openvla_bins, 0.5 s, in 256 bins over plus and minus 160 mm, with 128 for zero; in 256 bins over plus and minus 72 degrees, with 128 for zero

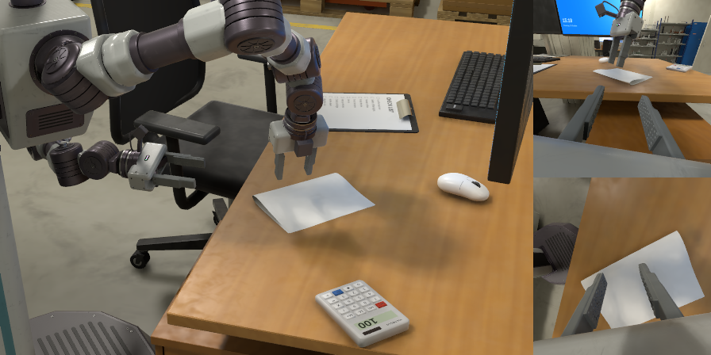R 56 -10 1757, -7 68 73, 96 -16 24, 53. L -145 -9 1788, 97 13 -23, -25 66 -71, 56. Camera 913, 0 -87 -50

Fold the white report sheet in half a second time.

125 138 109 133 160 145 124 132 119 143 93 123 136 138
